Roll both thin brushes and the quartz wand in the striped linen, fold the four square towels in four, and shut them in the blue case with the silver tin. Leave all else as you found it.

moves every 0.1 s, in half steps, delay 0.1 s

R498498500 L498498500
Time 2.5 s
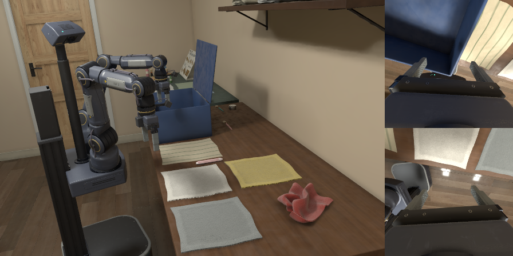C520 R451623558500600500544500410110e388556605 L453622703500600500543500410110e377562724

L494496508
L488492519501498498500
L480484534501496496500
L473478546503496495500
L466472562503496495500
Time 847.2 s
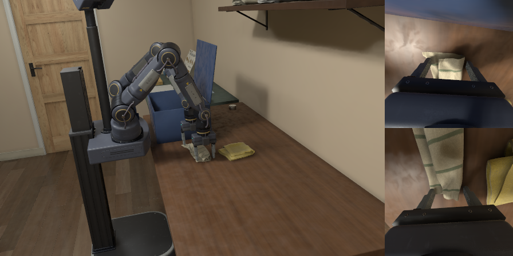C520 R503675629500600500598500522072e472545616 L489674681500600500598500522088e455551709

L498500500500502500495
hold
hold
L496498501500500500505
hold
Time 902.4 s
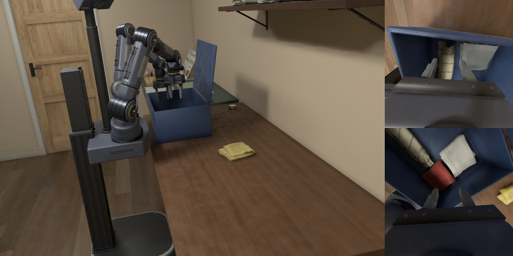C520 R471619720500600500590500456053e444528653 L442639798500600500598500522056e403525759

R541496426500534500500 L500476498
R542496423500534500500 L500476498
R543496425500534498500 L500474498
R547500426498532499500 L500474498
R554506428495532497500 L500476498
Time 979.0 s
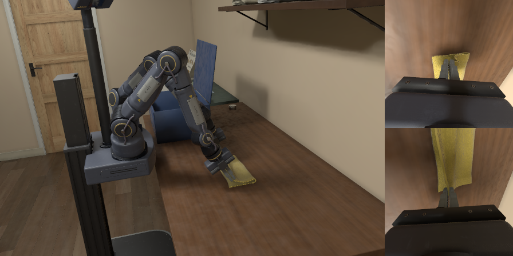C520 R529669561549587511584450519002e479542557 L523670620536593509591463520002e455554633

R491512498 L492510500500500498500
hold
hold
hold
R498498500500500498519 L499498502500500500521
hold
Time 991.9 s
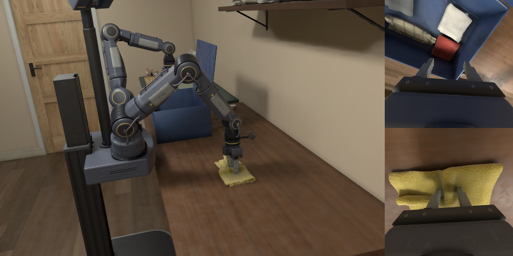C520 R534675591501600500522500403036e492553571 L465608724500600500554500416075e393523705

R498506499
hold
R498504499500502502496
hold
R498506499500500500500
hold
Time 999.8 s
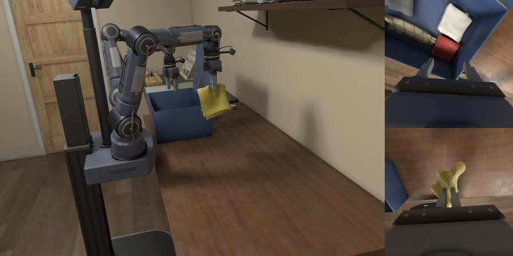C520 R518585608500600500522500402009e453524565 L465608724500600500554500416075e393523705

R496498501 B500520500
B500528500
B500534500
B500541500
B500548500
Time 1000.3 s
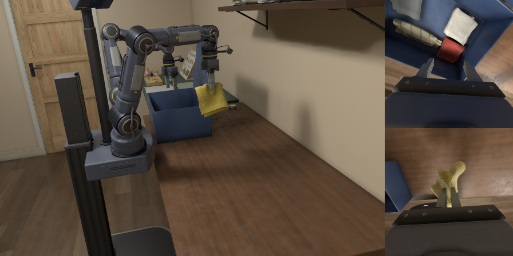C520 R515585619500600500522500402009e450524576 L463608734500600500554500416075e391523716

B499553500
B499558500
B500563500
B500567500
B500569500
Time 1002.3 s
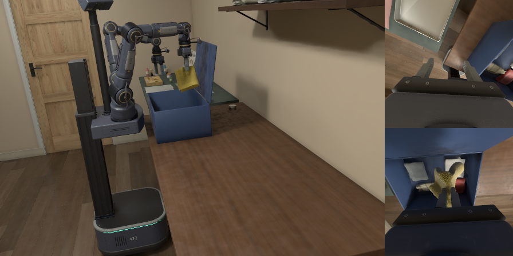C520 R487585744500600500522500402009e422524701 L435608860500600500554500416075e363523841

B500513500
B500506500
hold
hold
hold
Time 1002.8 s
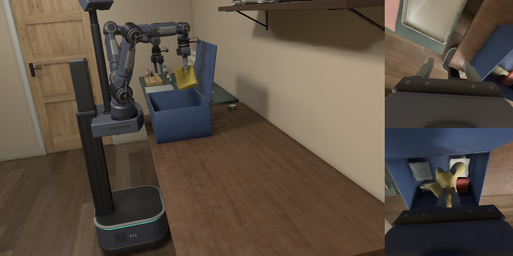C520 R486585750500600500522500402009e421524707 L433608866500600500554500416075e361523847

hold
hold
hold
hold
hold
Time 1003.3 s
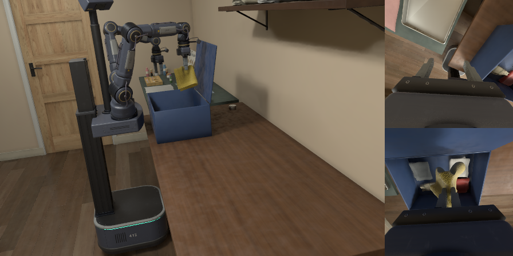C520 R486585750500600500522500402009e421524707 L433608866500600500554500416075e361523847

hold
hold
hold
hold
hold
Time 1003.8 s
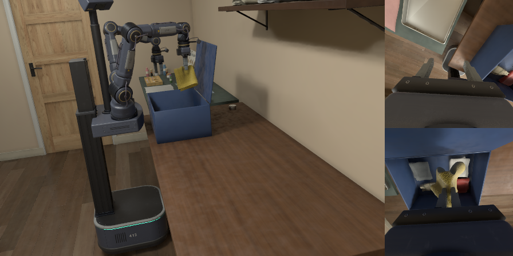C520 R486585750500600500522500402009e421524707 L433608866500600500554500416075e361523847

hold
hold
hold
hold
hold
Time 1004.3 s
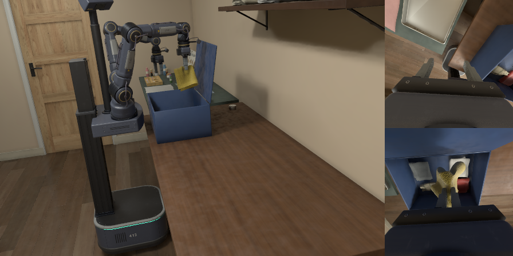C520 R486585750500600500522500402009e421524707 L433608866500600500554500416075e361523847

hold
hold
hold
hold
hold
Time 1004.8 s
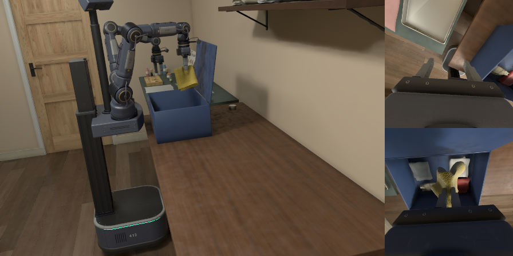C520 R486585750500600500522500402009e421524707 L433608866500600500554500416075e361523847

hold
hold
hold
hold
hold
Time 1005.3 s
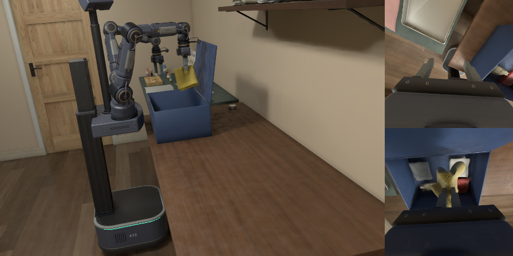C520 R486585750500600500522500402009e421524707 L433608866500600500554500416075e361523847

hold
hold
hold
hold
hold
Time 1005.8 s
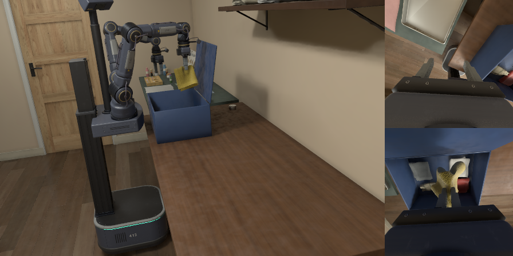C520 R486585750500600500522500402009e421524707 L433608866500600500554500416075e361523847

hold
R497502505
R495506514
R491510523
R491514529
R489518538
R489522544
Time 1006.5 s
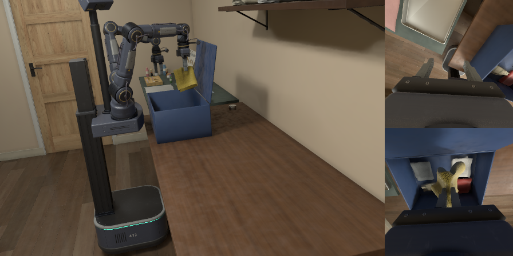C520 R485587755500600500522500402009e422524709 L433608866500600500554500416075e361523847

R488524549
R488524549
R488524549
R488522549
R488522549
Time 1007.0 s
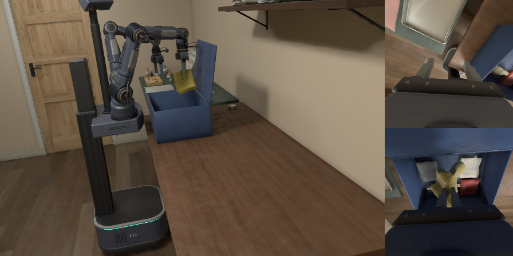C520 R482594767500600499522500402009e425525715 L433608866500600500554500416075e361523847

R488522549
R488524549
R488524549
R488524549502500500500
R487524547
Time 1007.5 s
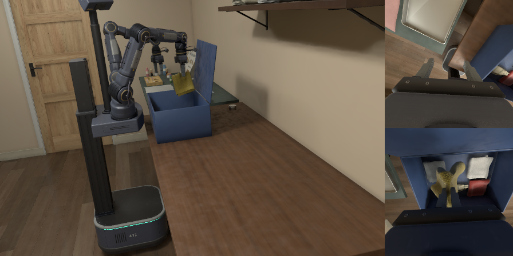C520 R480600781500600499521500402009e429527723 L433608866500600500554500416075e361523847

R488528542
R489534538
R490542527
R494550516
R496552507
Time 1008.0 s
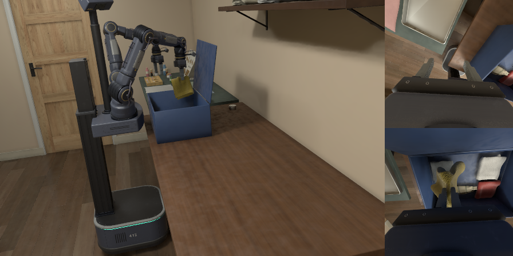C520 R477609792500600500522500402009e433529730 L433608866500600500554500416075e361523847

R497554505
R497554505
R498556507
R498554507
R495554505
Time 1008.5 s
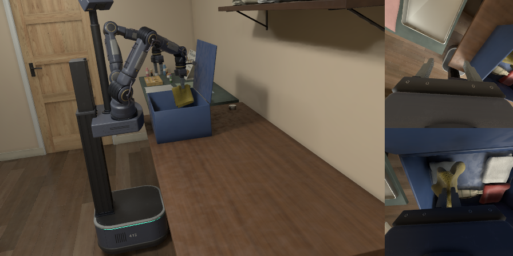C520 R477623794500600500522500402009e437533735 L433608866500600500554500416075e361523847

R496554499502500500500
R500550492504500499500
R505542478506500500500
R506536466511500501500
R508532457513500503500
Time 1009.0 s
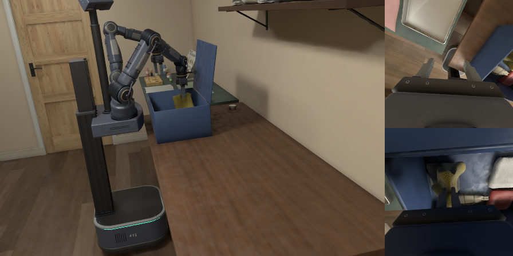C520 R477637793500600502522502402009e441536737 L433608866500600500554500416075e361523847

R509530454513500503500
R509528454513500503500
R508528457513500503500
R507528455513500503500
R510528456513500503500
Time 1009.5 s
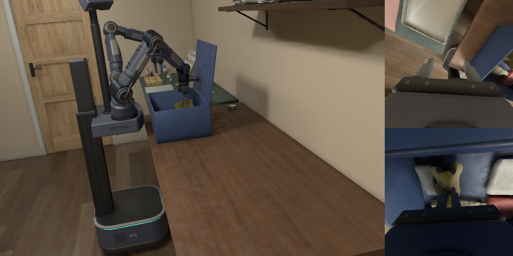C520 R480646782497599514522514403009e445537726 L433608866500600500554500416075e361523847

R510530456513500503500
R508532457513500503500
R508530457513500503500
R508530457513500503500
R508532459513500503500
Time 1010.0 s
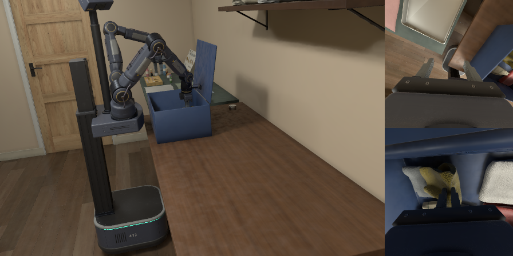C520 R482654771495597525521525406009e449541715 L433608866500600500554500416075e361523847

R508532459513500503500
R508530459513500503500
R506530459513500503500
R507528463511500503500
R505522472511502503500
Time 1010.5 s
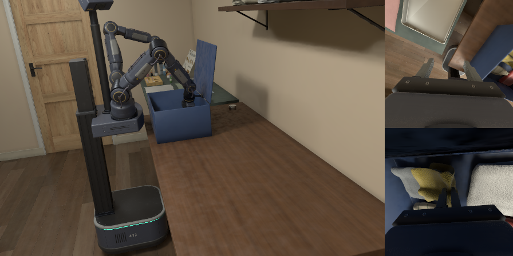C520 R484663760492593536521537409009e454549701 L433608866500600500554500416075e361523847

R503518479
R502512483504500501500
hold
R499502496502500500500
hold
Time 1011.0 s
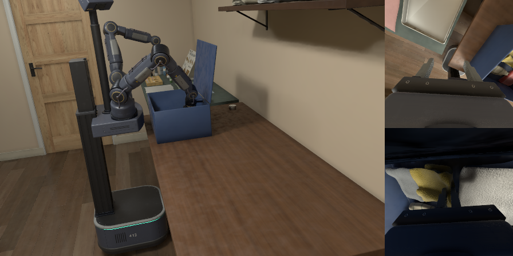C520 R486667755491591541520542411009e456554694 L433608866500600500554500416075e361523847

hold
R498498500
hold
R498498500
R499498502
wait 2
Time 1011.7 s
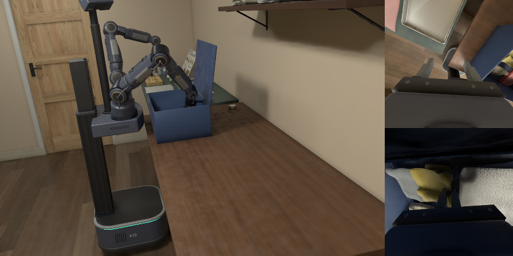C520 R486667755491591541520542412009e456554694 L433608866500600500554500416075e361523847

hold
R498498499500500500521
hold
hold
hold
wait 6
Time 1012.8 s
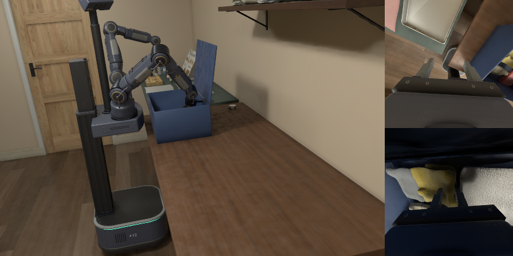C520 R486667755491591541520542412030e456554694 L433608866500600500554500416075e361523847

R499492496
R500484494500500500505
R501474489
R502466485500500500506
R500458484498500500500
R496454484494500500507
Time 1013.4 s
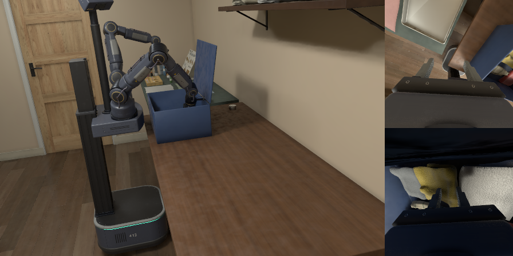C520 R486662753491591541520542412036e453551693 L433608866500600500554500416075e361523847

R487464491489500497500
R481474499483500496506
R479482505480500495500
R479484505480500495507
R478484503483500496500
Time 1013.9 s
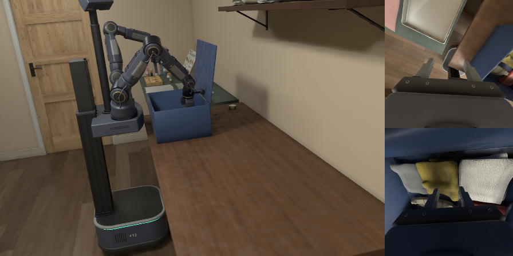C520 R483654752493595531520531407049e446542698 L433608866500600500554500416075e361523847

R476484504481500497508
R471484509481500497500
R463486516483498496507
R455488518484498496500
R452490521487500497507e480482528
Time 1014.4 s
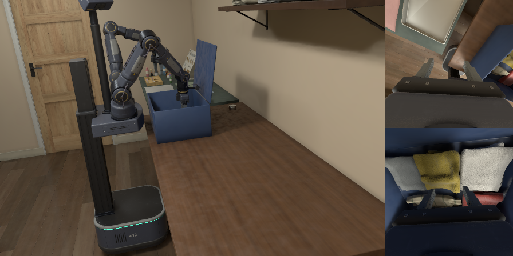C520 R476650754496599514522515403071e441535708 L433608866500600500554500416075e361523847

R450492521489500497500e482486527
R452494521489500497504
R455494520489500499500
R463494518491500498503
R472496511
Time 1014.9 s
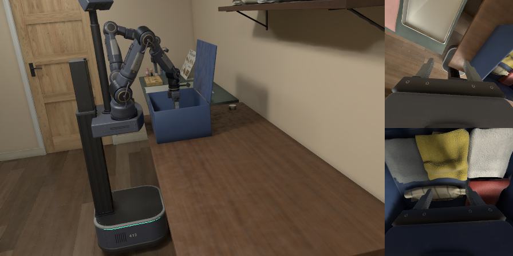C520 R464648760499600503522503402082e435530716 L433608866500600500554500416075e361523847

R479496507496500499500
hold
hold
R498500499
hold
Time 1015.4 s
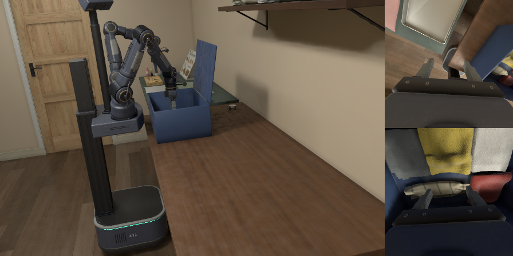C520 R460648762500600500522500402085e434529719 L433608866500600500554500416075e361523847

R498498499500500500503
R500498500500498500500
R502500501500494500497
R503502503500490500500
R505502503502486500494
R505502505502482500500
R507502504500478500500
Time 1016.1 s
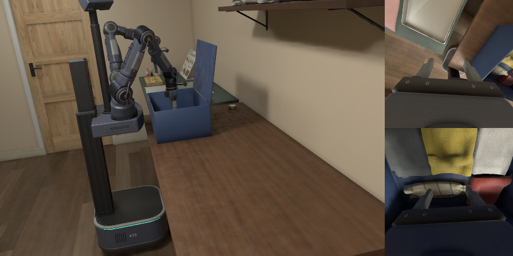C520 R461648763500600500528500404079e435530719 L433608866500600500554500416075e361523847

R508502506500478500500
R508502506500478500495
R508502506500478500500
R508504506500478500497
R508504506500476500500
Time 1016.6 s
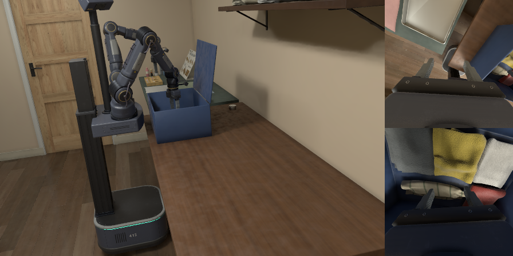C520 R463649764500600500547500412074e438532719 L433608866500600500554500416075e361523847

R508502506500476500497
R507502504500478500500
R507502504500478500500
R508502506500478500500
R508502506502478500495
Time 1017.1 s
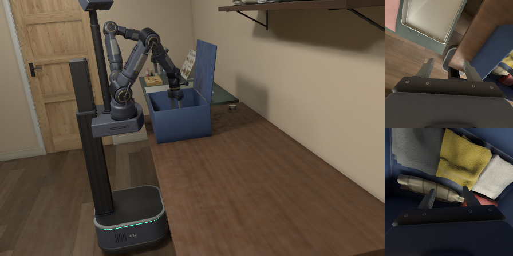C520 R466650766499600500564500423068e441534720 L433608866500600500554500416075e361523847

R508504506502478500500
R508504506500478500497
R508504506500478500500
R508502506500478498497
R507502504500478498500
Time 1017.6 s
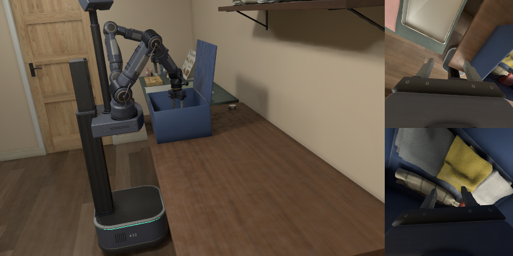C520 R468651768499600500578501438060e444536720 L433608866500600500554500416075e361523847

R508502506500478500500
R508502506500478500500
R508502506500478500495
R507502504502478500500
R508504506502478500497
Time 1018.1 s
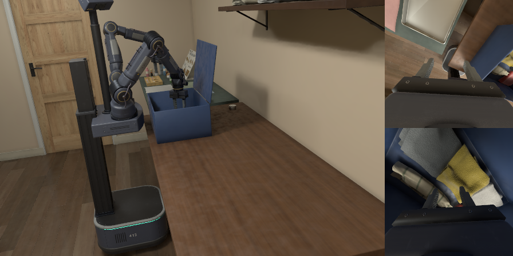C520 R471652770500600500589500455052e446538720 L433608866500600500554500416075e361523847

R508504506500478500500
R508506506500478500500
R506510507500478500500
R506512507500478500495
R508514506500478500500
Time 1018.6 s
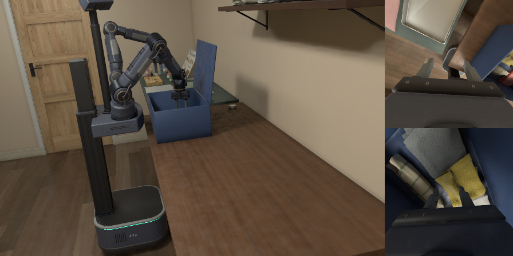C520 R473654772499600500597501474049e450541720 L433608866500600500554500416075e361523847

R508514506500478500500
R506514507500478500500
R508514508501478498496
R506520507502478500500
R505528505500480500500
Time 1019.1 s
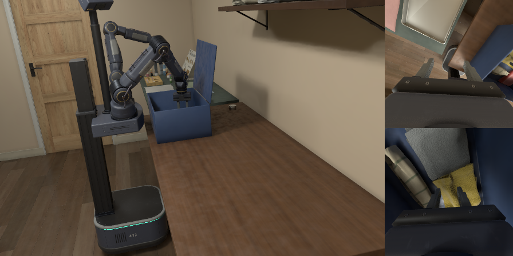C520 R475658774500600500600500494040e454545722 L433608866500600500554500416075e361523847

R503536503500488500500
R500538502500494500500
R500534500e517522508
R500524498e514518505
R498512499e507508502
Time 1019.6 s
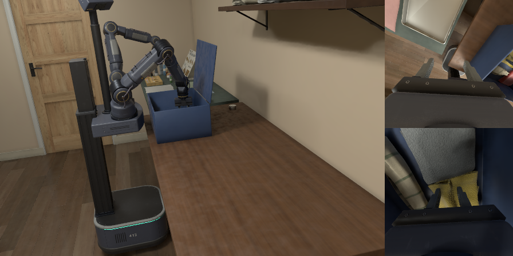C520 R477667775499600500600501505040e458551725 L433608866500600500554500416075e361523847

Re502502501
hold
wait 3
R499498496
hold
hold
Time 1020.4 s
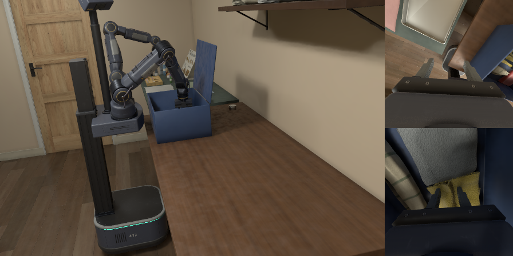C520 R476668775499600500600501505040e459552725 L433608866500600500554500416075e361523847

hold
R498500500500500498495
hold
R498500499500500500500
hold
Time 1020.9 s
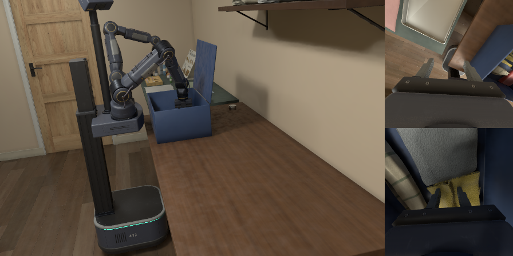C520 R476669775500600500600500505040e459552725 L433608866500600500554500416075e361523847

hold
hold
R500498500500500500495
hold
R498500499500500500496
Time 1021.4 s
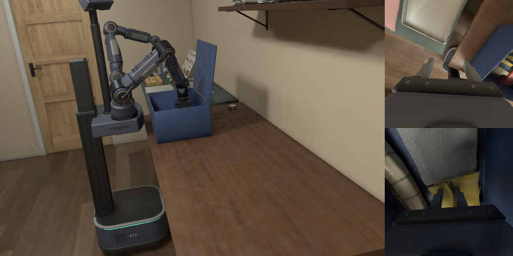C520 R477669775499600500600501505030e459552725 L433608866500600500554500416075e361523847

hold
R498500499500500500495
hold
R500498498502500500497
hold
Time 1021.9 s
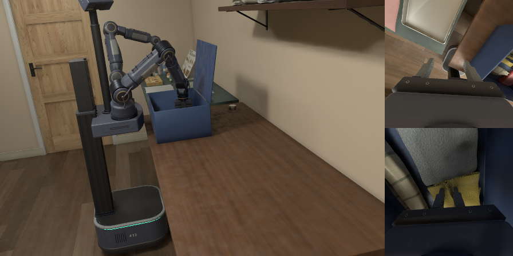C520 R476669775499600500600501505018e459552725 L433608866500600500554500416075e361523847

hold
hold
R498500500500500500495
hold
R500500498500500500497
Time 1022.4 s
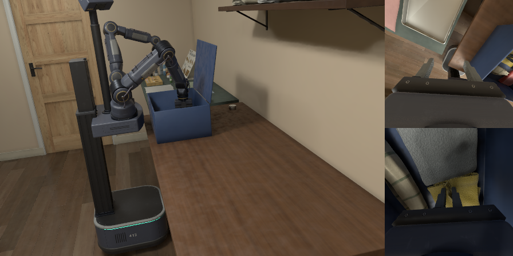C520 R476669775499600500600501505013e459552725 L433608866500600500554500416075e361523847

hold
hold
hold
R498498499500500500497
hold
hold
